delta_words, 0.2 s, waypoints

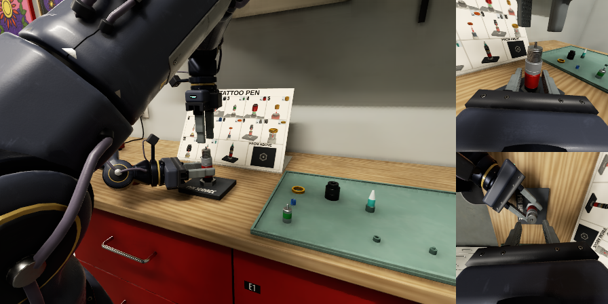R -63 135 605, -1 100 0, 33 0 94, 44. L -64 228 606, 92 9 39, 39 0 -92, 42. Base. Camera 288, -1 29 96, 100 3 0

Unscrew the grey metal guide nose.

R right 2 down 6 away 1 cw 10 L right 0 B500500500
